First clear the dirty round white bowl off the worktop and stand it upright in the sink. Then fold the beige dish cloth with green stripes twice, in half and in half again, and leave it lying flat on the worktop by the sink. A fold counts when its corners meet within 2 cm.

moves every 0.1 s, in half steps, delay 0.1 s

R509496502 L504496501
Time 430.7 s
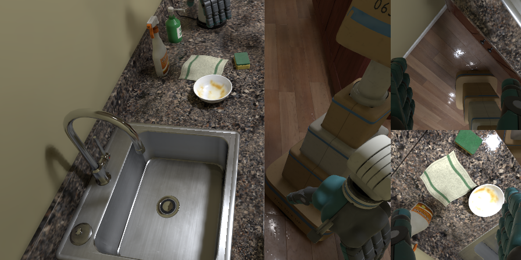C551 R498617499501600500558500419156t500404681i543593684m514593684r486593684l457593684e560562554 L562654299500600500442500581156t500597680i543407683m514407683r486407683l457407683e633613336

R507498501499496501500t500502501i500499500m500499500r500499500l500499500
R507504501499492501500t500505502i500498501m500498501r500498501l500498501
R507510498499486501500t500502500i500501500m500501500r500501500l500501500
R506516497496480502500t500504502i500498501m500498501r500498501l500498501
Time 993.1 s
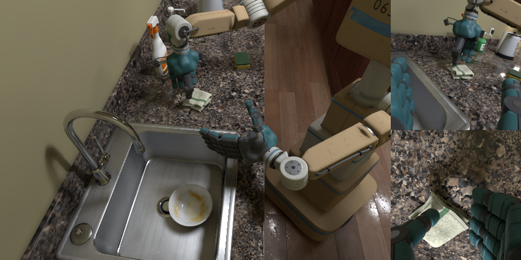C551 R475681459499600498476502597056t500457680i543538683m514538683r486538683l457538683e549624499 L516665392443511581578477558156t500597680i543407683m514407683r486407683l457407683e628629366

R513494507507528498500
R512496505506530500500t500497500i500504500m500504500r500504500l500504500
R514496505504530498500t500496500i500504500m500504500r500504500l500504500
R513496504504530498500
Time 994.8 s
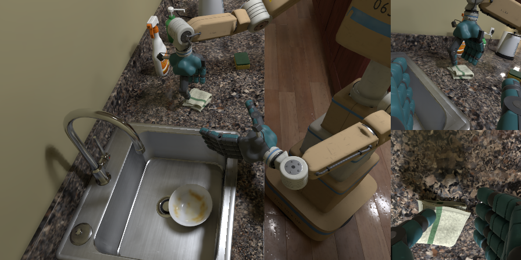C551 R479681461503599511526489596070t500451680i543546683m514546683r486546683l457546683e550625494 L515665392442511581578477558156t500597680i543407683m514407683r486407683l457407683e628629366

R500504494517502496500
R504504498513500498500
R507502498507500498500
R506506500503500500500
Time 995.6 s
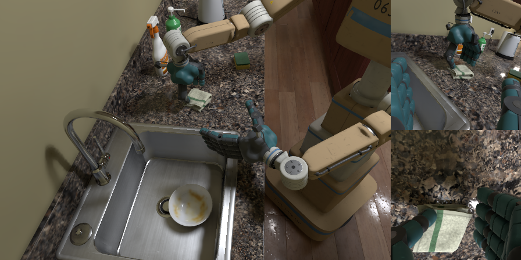C551 R478684459507597523526476593068t500452680i543546683m514546683r486546683l457546683e548622483 L516665392442511581578477558156t500597680i543407683m514407683r486407683l457407683e628629366

hold
R504500501t500503500i500496500m500496500r500496500l500496500
R504502498496500502500t500501500i500499500m500499500r500499500l500499500
R504504496492500503500
R501504496490500505500t500505500i500495500m500495500r500495500l500495500
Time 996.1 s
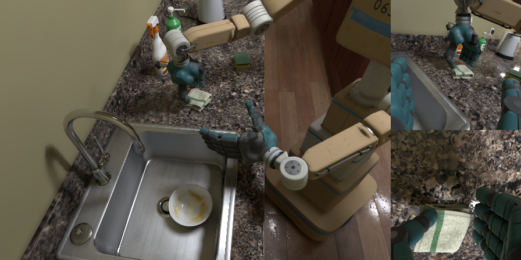C551 R478684459506598521526478594064t500454680i543544683m514544683r486544683l457544683e548623483 L515665392443511581578477558156t500597680i543407683m514407683r486407683l457407683e627629366

R501502496492500503500
R503502494493500502500t500504501
R503502497493500502500t500504501i500495500m500495500r500495500l500495500
Rt500500501i500499500m500499500r500499500l500499500
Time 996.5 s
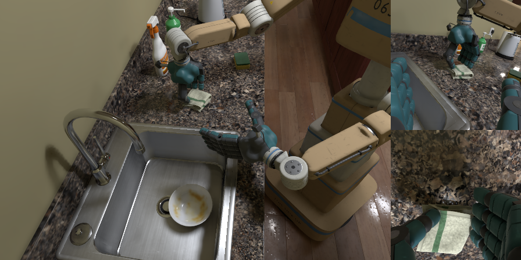C551 R477685457504599515526485595054t500460680i543539684m514539684r486539684l457539684e549624486 L515665392443511581578477558156t500597680i543407683m514407683r486407683l457407683e627629366

Rt500499500i500499500m500499500r500499500l500499500
Rt500501500i500499500m500499500r500499500l500499500
hold
R504498501
hold
R504500501500500500500
R504502498496498502500
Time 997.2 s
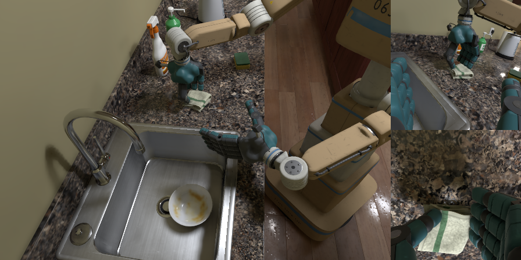C551 R477686457503599513526486596050t500462680i543537684m514537684r486537684l457537684e549624488 L515665392442511581578477558156t500597680i543407683m514407683r486407683l457407683e627629366

R503502497493498502500i500499500m500499500r500499500l500499500
R501502496490498502500
R503502494490498502500
Ri500499500m500499500r500499500l500499500
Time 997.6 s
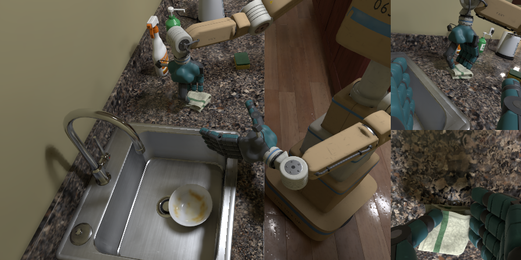C551 R477686456502600508524492597048t500463680i543536684m514536684r486536684l457536684e549625490 L515665392443511581578477558156t500597680i543407683m514407683r486407683l457407683e627629366

hold
hold
R504498498506500500500
R504498498510500498500t500500501
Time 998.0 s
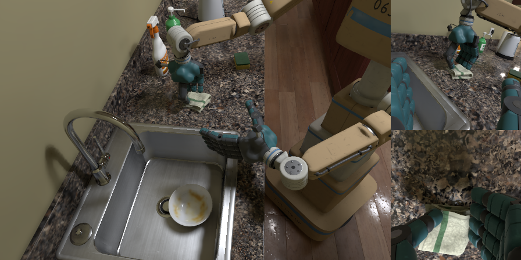C551 R477686456502600507524492597047t500463680i543536684m514536684r486536684l457536684e549625490 L515665392442511581578477558156t500597680i543407683m514407683r486407683l457407683e627629366

R504498498513500498500
R504496498513500498500
R506498500508500497500i500499500m500499500r500499500l500499500
R504500501504500498500
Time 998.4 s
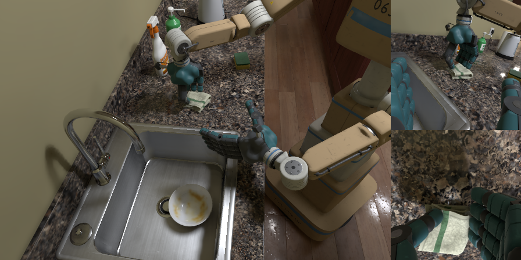C551 R476686455503599514524486596046t500464680i543536684m514536684r486536684l457536684e549624486 L515665391442511581578477558156t500597680i543407683m514407683r486407683l457407683e627629366

hold
Ri500499500m500499500r500499500l500499500
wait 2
R506500500t500501500i500499500m500499500r500499500l500499500
R504500498504500498500
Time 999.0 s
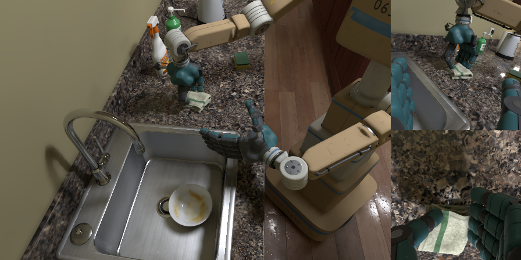C551 R476686455503599515523485596045t500464680i543535684m514535684r486535684l457535684e548623485 L515665392442511581578477558156t500597680i543407683m514407683r486407683l457407683e627629366

R504500496i500499500m500499500r500499500l500499500
R504500496504500498500t500501500i500499500m500499500r500499500l500499500
R503498497
R503498497503498500500i500499500m500499500r500499500l500499500
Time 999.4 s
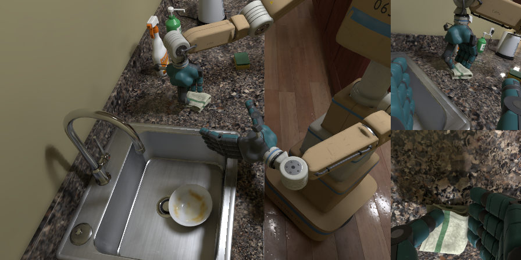C551 R476686454505598517523483596042t500466680i543534683m514534683r486534683l457534684e547622482 L515665392442511581578477558156t500597680i543407683m514407683r486407683l457407683e627629366

Ri500499500m500499500r500499500l500499500
Rt500500501
R506500500i500499500m500499500r500499500l500499500
Ri500499500m500499500r500499500l500499500
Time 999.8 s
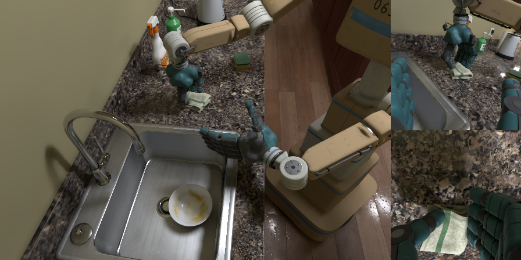C551 R476686454504598517522482596040t500467680i543533683m514533683r486533683l457533683e547622482 L515665392442511581578477558156t500597680i543407683m514407683r486407683l457407683e627629366

Ri500498500m500498500r500498500l500498500
Rt500499500
R504502501493502502500i500499500m500499500r500499500l500499500
R504504501486502503500t500497500
R503504503485500505500t500496501i500501500m500501500r500501500l500501500
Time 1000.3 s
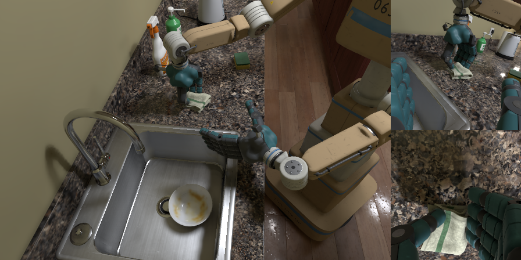C551 R476686454504599514523486596037t500469679i543531683m514531683r486531683l457531683e548623485 L515665391443511581578477558156t500597680i543407683m514407683r486407683l457407683e627629366

R503506503487500505500
R503504500490502502500t500495501
R504504498494502500500
R504504498497500500500t500494501
